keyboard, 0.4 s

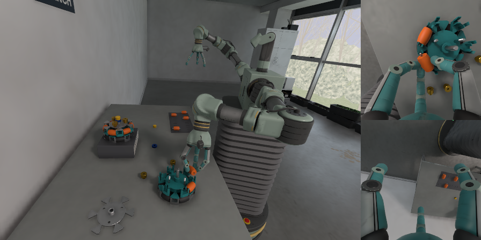R 140 147 1482, 0 100 0, -20 0 -98, 142, tips 0 -82 147, 71 41 147, -71 41 147. L 85 432 527, -7 95 -30, -91 -19 -37, 16, tips 0 31 146, 6 -4 144, -7 -4 145. Base. Camera 513, 3 41 91, 100 -7 0

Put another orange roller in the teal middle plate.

L> d1 f6 i9 j4 x15
